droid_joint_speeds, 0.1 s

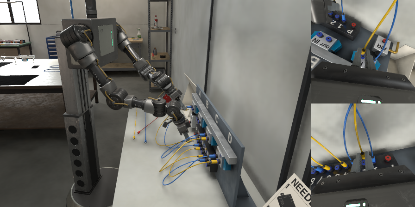R joints 27 -5 3 62 -2 -66 -14, 662 -209 70, 40 10 -91, -24 97 0, 12. L joints 38 1 -61 80 -1 -74 84, 619 -37 188, 65 -7 -76, -24 93 -29, 12. Torso joints 931. Base. Camera 720 -1352 731, -19 91 -37, 98 21 0

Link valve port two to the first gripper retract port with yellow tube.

[0.10, 0.02, 0.03, -0.17, -0.02, 0.03, -0.01, 1.00, -0.02, 0.04, 0.06, 0.00, -0.03, 0.04, -0.02, 1.00, 0.000, 0.000, 0.000, 0.00]
